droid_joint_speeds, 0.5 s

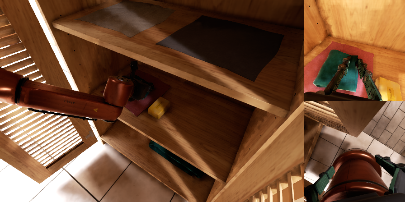R joints 0 15 -59 107 2 -91 60, 267 -54 20, 0 0 -100, 0 -100 0, 138. L joints -10 26 -8 78 -39 -48 -91, 409 643 46, 41 69 -59, 78 -60 -17, 30. Torso joints 297. Camera 346 69 550, 10 68 -73, 99 -17 -2

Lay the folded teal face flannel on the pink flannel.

[0.00, 0.00, 0.00, 0.00, 0.00, 0.00, 0.00, 0.00, -0.14, -0.04, 0.04, 0.26, -0.02, 0.01, 0.08, 0.67, 0.000]
